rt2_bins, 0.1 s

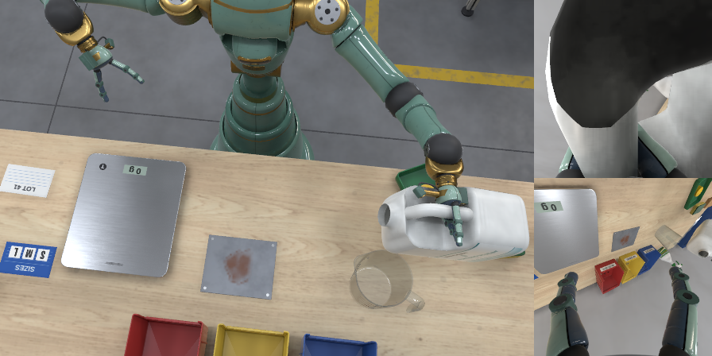R 309 -240 1201, 45 54 -71, -23 84 50, 83, tips 0 -50 96, 0 49 97. L 566 413 1240, 100 6 3, 4 -20 -98, 0, tips 0 -17 94, 0 -19 104. Camera 790 113 2046, -35 -4 -94, -11 99 0

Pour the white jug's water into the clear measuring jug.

0 128 128 128 128 128 128 0 128 128 128 128 128 128 130 135 125 134 129 136 255 128 128 128 128 128 128
